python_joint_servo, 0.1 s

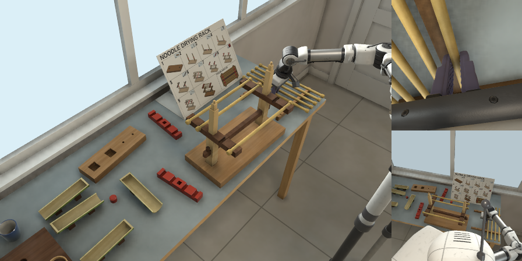R joints 45 83 -100 97 -104 73 -145, 793 46 27, 16 6 -99, -33 95 0, 11. Torso joints 680. Base. Camera -162 963 1100, 61 -32 -72, -47 -88 0
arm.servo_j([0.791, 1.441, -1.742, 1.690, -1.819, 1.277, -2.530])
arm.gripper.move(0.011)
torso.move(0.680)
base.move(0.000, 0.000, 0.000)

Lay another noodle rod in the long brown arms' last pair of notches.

arm.servo_j([0.793, 1.455, -1.729, 1.699, -1.805, 1.288, -2.528])
arm.gripper.move(0.000)
